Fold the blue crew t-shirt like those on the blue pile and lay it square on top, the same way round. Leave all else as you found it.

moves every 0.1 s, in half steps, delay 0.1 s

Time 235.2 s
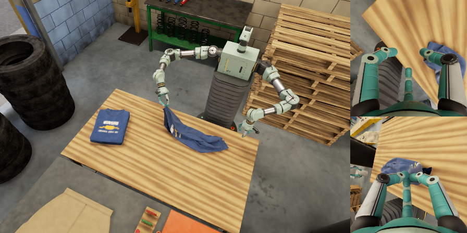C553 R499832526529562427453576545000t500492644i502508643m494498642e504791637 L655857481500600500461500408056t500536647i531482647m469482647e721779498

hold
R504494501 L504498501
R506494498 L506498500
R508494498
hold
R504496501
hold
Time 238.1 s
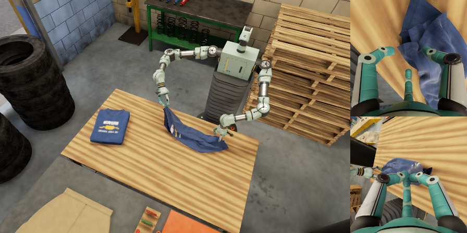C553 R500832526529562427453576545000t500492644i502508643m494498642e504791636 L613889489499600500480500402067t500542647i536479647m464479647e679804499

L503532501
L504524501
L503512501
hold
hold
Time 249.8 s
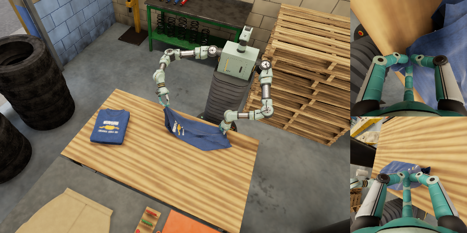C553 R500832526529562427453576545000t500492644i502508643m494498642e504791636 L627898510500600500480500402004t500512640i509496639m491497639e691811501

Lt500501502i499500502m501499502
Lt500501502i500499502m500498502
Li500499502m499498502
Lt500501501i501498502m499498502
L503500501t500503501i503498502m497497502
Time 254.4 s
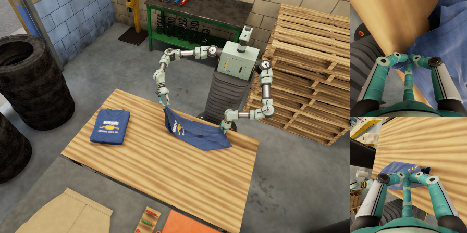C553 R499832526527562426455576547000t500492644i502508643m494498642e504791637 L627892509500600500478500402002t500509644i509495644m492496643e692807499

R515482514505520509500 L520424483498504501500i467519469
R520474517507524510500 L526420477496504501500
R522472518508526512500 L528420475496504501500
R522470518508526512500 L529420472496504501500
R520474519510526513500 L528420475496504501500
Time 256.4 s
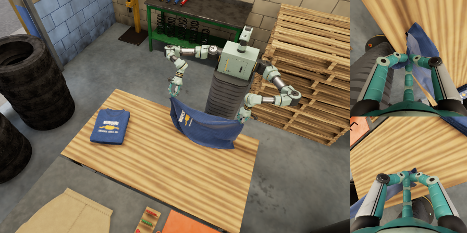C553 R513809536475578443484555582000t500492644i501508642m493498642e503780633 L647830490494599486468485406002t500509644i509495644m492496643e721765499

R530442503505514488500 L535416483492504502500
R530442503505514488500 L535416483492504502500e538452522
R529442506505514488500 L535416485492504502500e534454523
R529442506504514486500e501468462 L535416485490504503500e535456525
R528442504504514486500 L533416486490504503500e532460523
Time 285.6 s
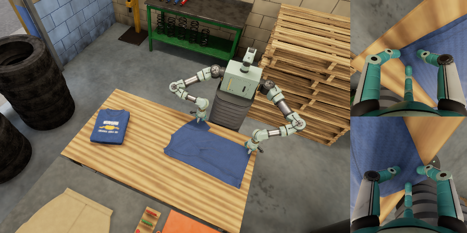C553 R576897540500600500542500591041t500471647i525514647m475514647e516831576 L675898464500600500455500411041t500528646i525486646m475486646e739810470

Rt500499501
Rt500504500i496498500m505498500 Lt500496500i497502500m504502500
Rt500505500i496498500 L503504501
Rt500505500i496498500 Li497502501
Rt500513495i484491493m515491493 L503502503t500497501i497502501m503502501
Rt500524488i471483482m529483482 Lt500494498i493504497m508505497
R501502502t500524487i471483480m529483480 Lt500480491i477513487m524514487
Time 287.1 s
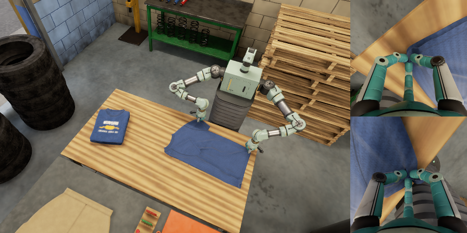C553 R575898540500600500542500591005t500488643i509505643m491504643e516831576 L675898464500600500455500411004t500511643i508496642m491495642e740811470

Rt500521487i475486479m525486479 Lt500478486i474514479m527515478
R501502502t500518489i477487483m523488483 Lt500480488i477513482m525514481
Rt500515491i480489486m520489486 L501504504t500483489i479512484m522513483
R501502502t500514493i482490488m518490488 Lt500485491i481511487m520511486
Rt500513493i483491489m517491489 Lt500487493i483509489m518510488
R501504502t500511494i484492490m516492490 Lt500488493i485508490m516509489
Rt500510495i486493492m514493492 Lt500489494i486508491m515508490
Rt500508496i488494493m512494493 Lt500490495i488507492m514507492
R501502502t500507497i489494494m511494494 Lt500491495i488506493m513507492
Rt500506497i490495495m509495495 Lt500491496i489506494m512506493
Rt500505498i492496496m508496496 Lt500492497i490505495m511506494
Ri493496497m507497497 Lt500493497i491505495
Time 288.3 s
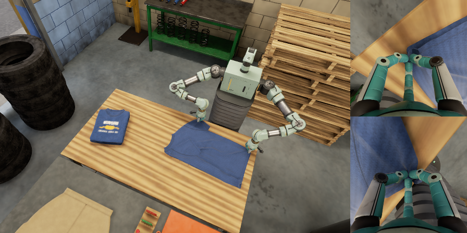C553 R575898540500600499542501591005t500490645i509505645m491505644e516831577 L675898464500600499455499411004t500510644i509495644m491495644e739811470

Rt500503499i494497498m506497498 Lt500494497i492504496m509505495
Ri495498498m505498498 Lt500496498i495503497m507504497
Rt500502500i497499499m503499499 Lt500497499i497502499m505502498
Rt500500501i498500500m502500500 Lt500499500i498501500m503502499
Rt500501500i498499499 Lt500498500i497501499m504502499
Rt500510495i486492492m514493492 Lt500488494i485508490m516509490
Rt500521487i474485479m526485479 Lt500478486i473515478m528516477
Rt500528480i467481468m533481468 Lt500473480i468518469m533519468
R501502504i467481468 L503502503t500473480
hold
hold
L501504502
R501504504
hold
hold
R501502502
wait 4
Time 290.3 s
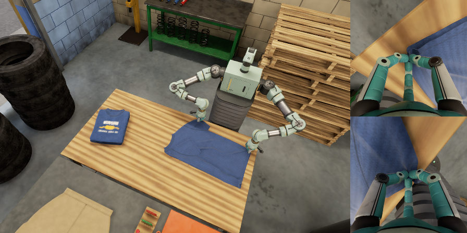C553 R575898540500600499542501591002t500491644i508504644m492504643e516831576 L675898463500600500455500411001t500509644i507496643m493496643e739811470

R502486499502500499500 L498494501
R503468495 L496484499
R501452489501500497500 L493476498
R500444485 L490472495
R493440477 L491472490
R486436467 L490472487
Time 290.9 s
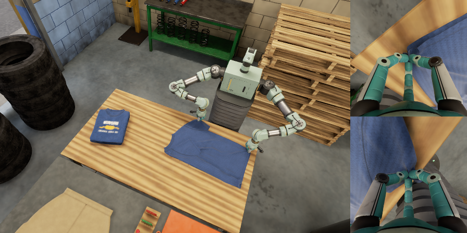C553 R575890537501600500542499591002t500491644i508504644m492504644e515827574 L674895462500600500455500411001t500509644i507496643m493496643e739809470

R479432458 L490474482
R477432453 L488476481
R477432453 L487476479
R477434453 L487476479
R473444448 L488478476
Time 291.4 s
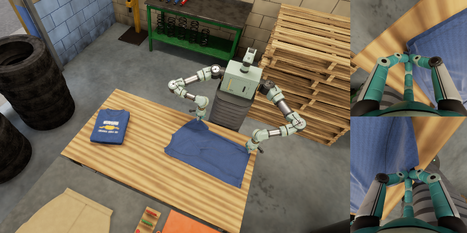C553 R571879529501600500542499591002t500491644i508504644m492504643e514819570 L672891459500600500455500411001t500509644i507496643m493496643e737806468

R468456439 L488482476
R467466433 L488486474
R465470429 L485488473
R463472430 L485488473
R463470428 L486488475
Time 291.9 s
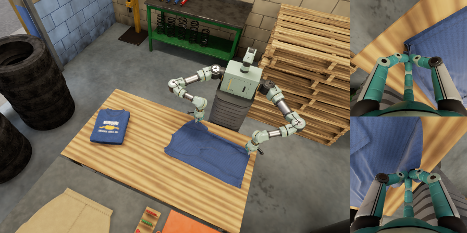C553 R565871517501600501542499591002t500491644i508504644m492504643e514814565 L669888453500600500455500411001t500509644i507496643m493496643e734805467

R461470428 L488486474
R463474428 L487488477
R465490433 L489492478
R468506439 L490496482
R470520444 L493500483
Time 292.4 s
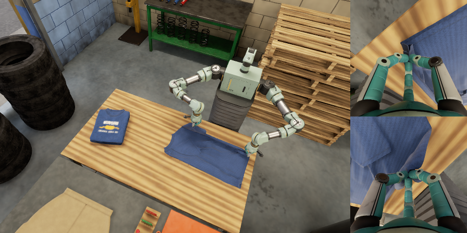C553 R558867502501600501542499591002t500491644i508504644m492504644e516810558 L666886448500600500455500411001t500509644i507496643m493496643e731804466

R473526446 L493502485
R473528448 L493504485
R473528446 L494504487
R473528446 L492504488
R473530448 L492504488
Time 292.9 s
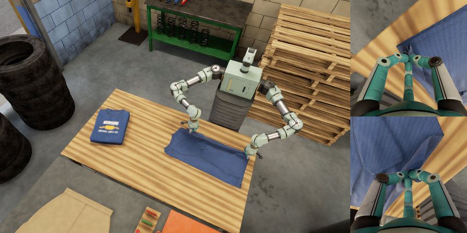C553 R552872491501600501542499591002t500491644i508504644m492504644e519813552 L665887445500600500455500411001t500509644i507496643m493496643e729805465

R478534455 L493506490
R480538464 L495510491
R485542471 L496512493
R486544475 L496512495
R486544475 L496512495
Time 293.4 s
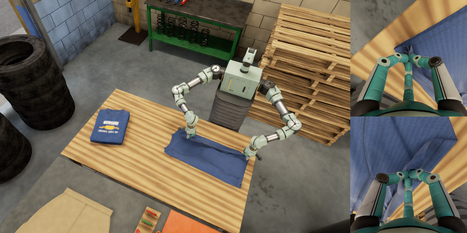C553 R547881482501600501542499591002t500491644i508504644m492504644e522816548 L663890443500600500455500411001t500509644i507496643m493496643e727806464

R487544477 L498512494
R486546475 L498514494
R488542476 L498512494
R491530484 L497508497
R496516493
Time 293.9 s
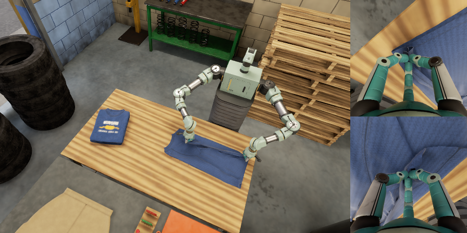C553 R545890477501600501542499591002t500491644i508504644m492504644e526821544 L663893441500600500455500411001t500509644i507496643m493496643e725808464

hold
L501498502
hold
hold
hold
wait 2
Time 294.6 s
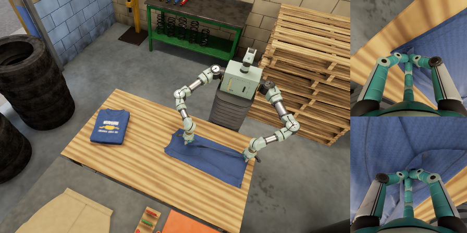C553 R544891476501600500542499591002t500491644i508504644m492504644e526821544 L663893441500600500455500411001t500509644i508496643m493496643e725808464

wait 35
Lm532518469
hold
hold
hold
hold
hold
hold
hold
hold
hold
hold
R497494497 L498492494
R491490490 L493488485
R487486485 L490482476
R486486483 L490484474
R489494485 L490492474
R490502487 L491502478
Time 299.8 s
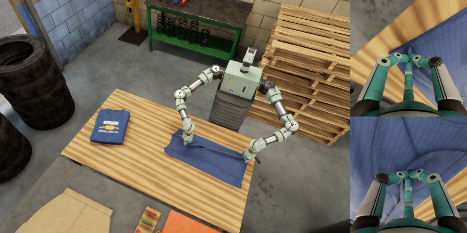C553 R542889473501600501542499591002t500491644i508504644m492504644e527820542 L661891437500600500455500411001t500509644i508496643m493496643e722807463

R490510488 L493510477
R490512488 L494512481
L496510487
L498504492
hold
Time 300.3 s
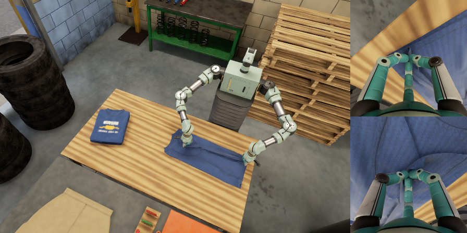C553 R541891471501600501542499591002t500491644i508504644m492504644e529821540 L660893433500600500455500411001t500509644i508496643m493496643e719809463

R501498502
hold
hold
hold
hold
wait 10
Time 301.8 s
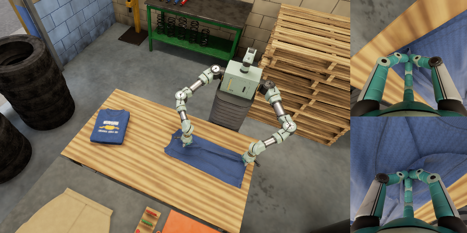C553 R541891471501600500542499591002t500491644i508504644m492504644e529821540 L660893432500600500455500411001t500509644i508496643m493496643e719809463

hold
hold
hold
hold
hold
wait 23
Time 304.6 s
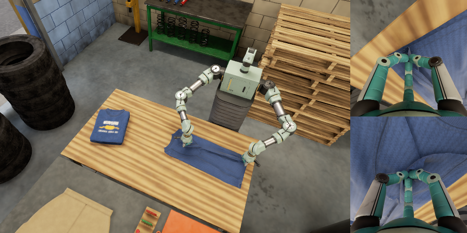C553 R541891471501600500542499591002t500491644i508504644m492504644e529821540 L660893433500600500455500411001t500509644i508496643m493496643e719809463

hold
hold
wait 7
R501498502t500526481i468482470m532482470 L501498502t500474481i469517471m531518471
R500500500t500515489i479488482m522488482 L501500502t500485489i480511483m520512483
R496500495499500503500t500495499i500501498m500501498 L497500497496502501500t500505499i501499498m499499498
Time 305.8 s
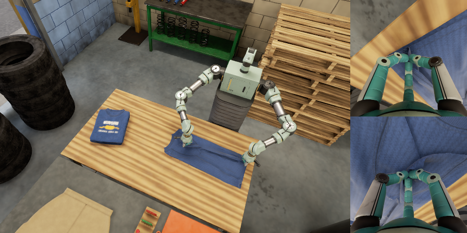C553 R541892471501600500542499591003t500490644i508504644m492504643e529821540 L660893432500600500455500411002t500510644i508496643m492496643e719809463

R495500489495500504500t500482503i515509503m485509503 L493500492494502502500t500518502i516490503m484490503
R491500486493500504500t500480503i518512503m482512503 L491498486492500502500t500520503i518488504m481488504
R488498483491502505500i516510503m483510503 L490498482490500503500t500515503i516490504m483490504
R487498477490500503500t500495500i507504501m493504501 L487498479490500503500t500505501i507496501m493496501
R485498471490500503500i501501500 L486498475490500503500i501499500m499499500
